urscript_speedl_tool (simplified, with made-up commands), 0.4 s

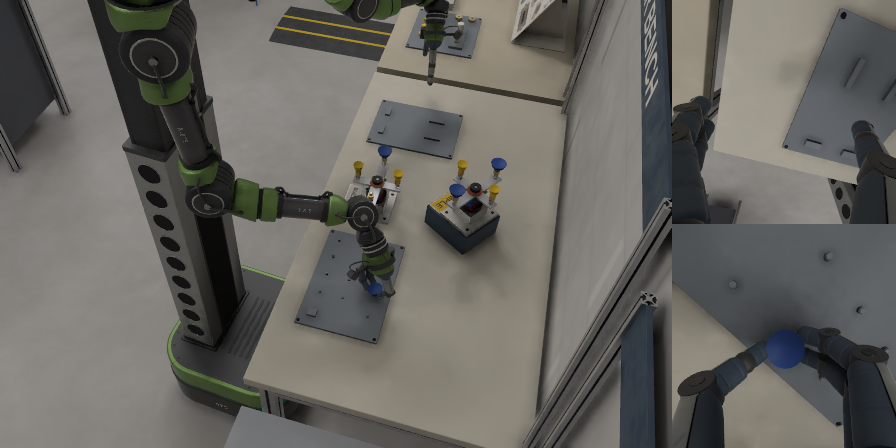R 108 1340 924, 0 100 0, -62 0 79, 24, tips 0 -21 144, 12 20 146, -12 20 146. L 304 1233 1701, 0 100 0, -6 0 -100, 126, tips 0 75 146, 12 -74 146, -12 -74 146. Base. Camera 1374, 1 76 65, 100 -1 0

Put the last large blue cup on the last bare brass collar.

right: speedl(in_tool([-0.012, 0.015, -0.085, 0.01, -0.01, -0.04]), a=5)
right: rq_move(242)
right: set_thumb([0.000, 0.000, 0.000])
right: set_index([0.000, 0.000, 0.000])
right: set_middle([0.000, 0.000, 0.000])
left: speedl(in_tool([0.000, 0.000, 0.000, 0.00, 0.00, 0.00]), a=5)
left: rq_move(0)
left: set_thumb([0.000, 0.000, 0.000])
left: set_index([0.000, 0.000, 0.000])
left: set_middle([0.000, 0.000, 0.000])
set_base([0.000, 0.000, 0.000])
